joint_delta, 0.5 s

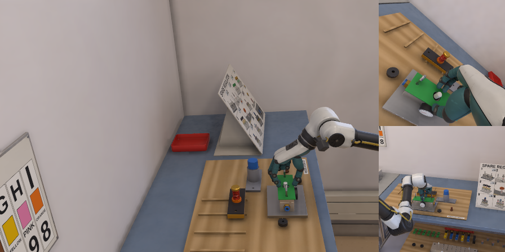R joints 13 27 100 19 -71 13, 518 -386 82, 6 -1 -100, 99 -15 6, 32, tips 15 21 124, 24 69 125, 6 69 125, -10 40 62, -21 39 57. Torso joints 355. Base. Camera 737 746 776, 4 -92 -39, -99 0 -12

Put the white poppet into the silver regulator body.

R502502507501492502492t501505500i500497500m500497499r500500503l501499502 B500500500
